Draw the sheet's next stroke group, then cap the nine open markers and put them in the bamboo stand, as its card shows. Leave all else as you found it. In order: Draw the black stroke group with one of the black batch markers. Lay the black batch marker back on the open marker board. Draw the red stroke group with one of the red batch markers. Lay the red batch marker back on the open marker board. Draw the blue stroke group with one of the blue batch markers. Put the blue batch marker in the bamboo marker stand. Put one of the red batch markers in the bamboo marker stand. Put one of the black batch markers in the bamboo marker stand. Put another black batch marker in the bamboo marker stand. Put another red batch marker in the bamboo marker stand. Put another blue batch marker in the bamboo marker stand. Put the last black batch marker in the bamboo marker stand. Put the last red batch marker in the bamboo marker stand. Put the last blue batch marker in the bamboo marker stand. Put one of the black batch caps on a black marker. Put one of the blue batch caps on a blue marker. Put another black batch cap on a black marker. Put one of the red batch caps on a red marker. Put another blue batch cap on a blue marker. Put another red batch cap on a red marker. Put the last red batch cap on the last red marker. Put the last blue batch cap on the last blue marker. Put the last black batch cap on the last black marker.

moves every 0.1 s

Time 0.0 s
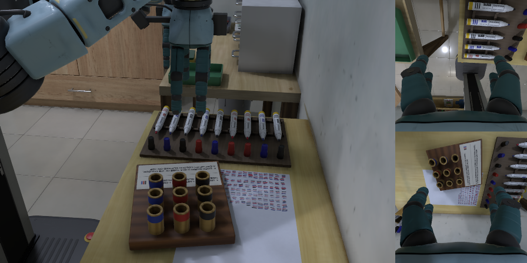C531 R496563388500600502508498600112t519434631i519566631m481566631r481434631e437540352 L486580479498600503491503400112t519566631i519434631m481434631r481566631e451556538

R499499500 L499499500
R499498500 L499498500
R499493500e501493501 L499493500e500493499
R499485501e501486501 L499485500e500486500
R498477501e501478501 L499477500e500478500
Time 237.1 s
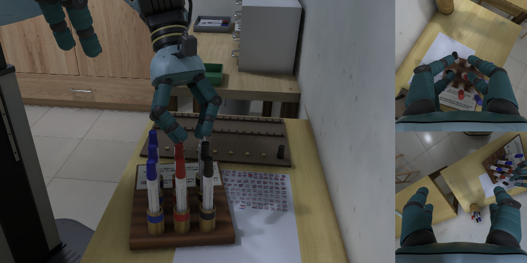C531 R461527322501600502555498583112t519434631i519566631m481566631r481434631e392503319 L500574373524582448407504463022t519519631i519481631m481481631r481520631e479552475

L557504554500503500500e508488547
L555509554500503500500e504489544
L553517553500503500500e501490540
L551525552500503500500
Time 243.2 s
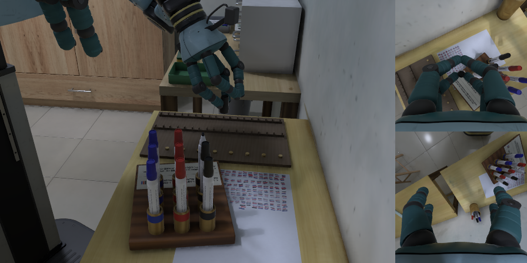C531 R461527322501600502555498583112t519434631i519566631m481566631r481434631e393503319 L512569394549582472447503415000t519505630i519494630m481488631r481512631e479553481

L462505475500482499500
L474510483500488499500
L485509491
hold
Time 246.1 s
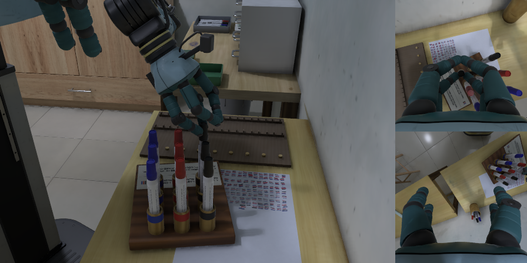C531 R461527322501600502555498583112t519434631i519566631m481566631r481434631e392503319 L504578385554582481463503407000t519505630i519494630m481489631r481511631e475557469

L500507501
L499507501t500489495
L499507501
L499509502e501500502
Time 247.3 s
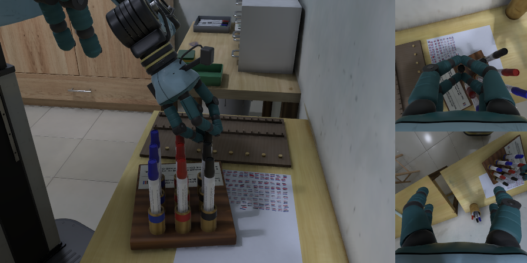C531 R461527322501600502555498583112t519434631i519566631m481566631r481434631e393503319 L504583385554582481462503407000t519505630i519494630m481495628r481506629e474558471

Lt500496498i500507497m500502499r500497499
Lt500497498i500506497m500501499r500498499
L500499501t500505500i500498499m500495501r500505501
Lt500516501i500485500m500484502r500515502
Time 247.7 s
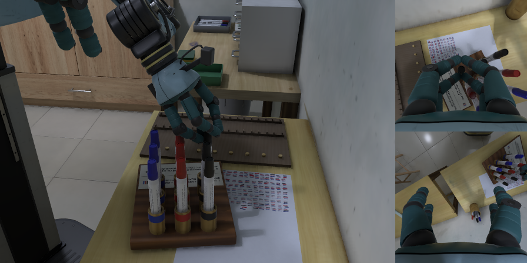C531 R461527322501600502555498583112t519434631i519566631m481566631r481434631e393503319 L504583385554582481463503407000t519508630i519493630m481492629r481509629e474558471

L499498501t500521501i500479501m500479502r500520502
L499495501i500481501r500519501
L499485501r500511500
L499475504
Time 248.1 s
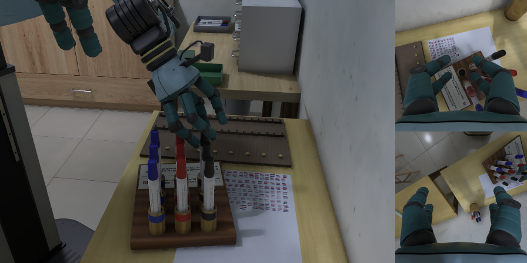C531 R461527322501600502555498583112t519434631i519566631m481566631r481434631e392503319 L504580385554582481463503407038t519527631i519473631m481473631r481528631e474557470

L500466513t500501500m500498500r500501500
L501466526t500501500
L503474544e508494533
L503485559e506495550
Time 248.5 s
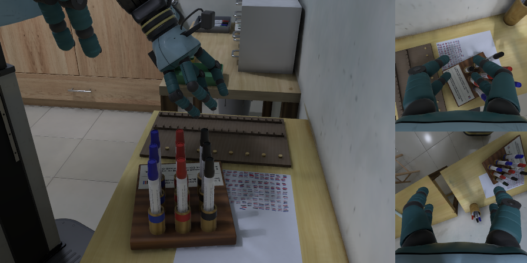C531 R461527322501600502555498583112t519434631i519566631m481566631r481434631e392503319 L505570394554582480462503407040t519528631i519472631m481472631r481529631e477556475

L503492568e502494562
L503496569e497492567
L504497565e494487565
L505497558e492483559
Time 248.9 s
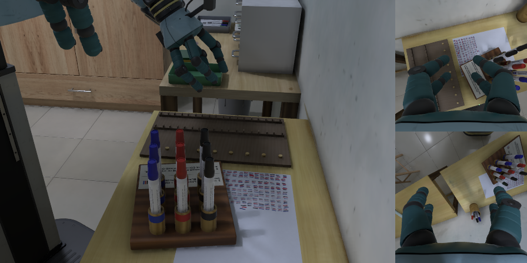C531 R461527322501600502555498583112t519434631i519566631m481566631r481434631e392503319 L506568417554582480462502407040t519528631i519472631m481472631r481528631e476553497

L504498546e492482548
L502498534
hold
L500499509
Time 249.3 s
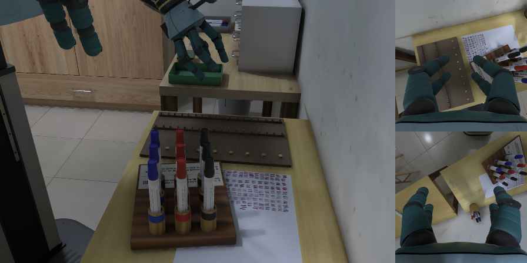C531 R461527322501600502555498583112t519434631i519566631m481566631r481434631e392503319 L507568427554582480462503407040t519528631i519472631m481472631r481528631e474548511

hold
hold
L499500501
hold
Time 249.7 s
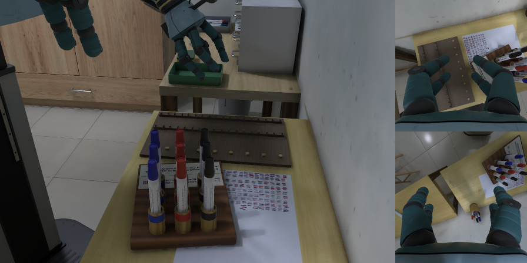C531 R461527322501600502555498583112t519434631i519566631m481566631r481434631e393503319 L507568428554582481463503407040t519528631i519472631m481472631r481528631e473547512

hold
hold
hold
hold
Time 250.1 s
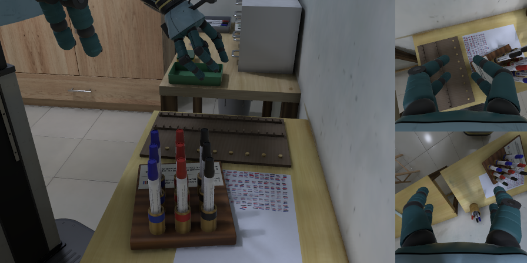C531 R461527322501600502555498583112t519434631i519566631m481566631r481434631e392503319 L507568428554582481463503407040t519528631i519472631m481472631r481528631e473547512

done
